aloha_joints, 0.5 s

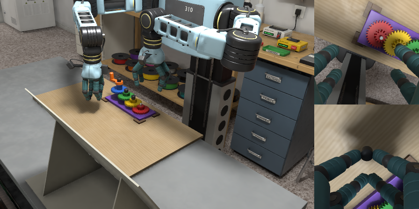R joints 87 29 -95 95 -94 84 26, 475 -78 67, 1 0 -100, -76 -65 0, 12, tips 18 -14 131, 19 14 131, -19 8 131, -19 -4 131. L joints 89 38 -85 127 -88 94 23, 343 78 138, 1 -1 -100, 41 -91 1, 68, tips 18 43 131, 19 -42 131, -19 -43 131, -19 42 131. Torso joints 730. Base. Camera 1020 806 608, -61 -62 -49, -73 68 4
[1.554, 0.662, -1.481, 2.212, -1.542, 1.635, 0.405, 0.61, 0.018, 0.043, 0.131, 0.019, -0.042, 0.131, -0.019, -0.043, 0.131, -0.019, 0.042, 0.131, 1.522, 0.500, -1.659, 1.655, -1.633, 1.460, 0.453, 0.11, 0.018, -0.014, 0.131, 0.019, 0.014, 0.131, -0.019, 0.008, 0.131, -0.019, -0.004, 0.131, 0.730, 0.000, 0.000, 0.000]

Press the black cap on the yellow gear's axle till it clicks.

[1.562, 1.186, -1.381, 2.387, -1.443, 1.698, 0.063, 0.62, 0.018, 0.043, 0.131, 0.019, -0.043, 0.131, -0.019, -0.043, 0.131, -0.019, 0.043, 0.131, 1.553, 0.247, -1.615, 1.750, -1.601, 1.528, 0.951, 0.00, 0.018, -0.010, 0.129, 0.019, 0.009, 0.129, -0.019, 0.002, 0.128, -0.019, 0.002, 0.127, 0.730, 0.000, 0.000, 0.000]
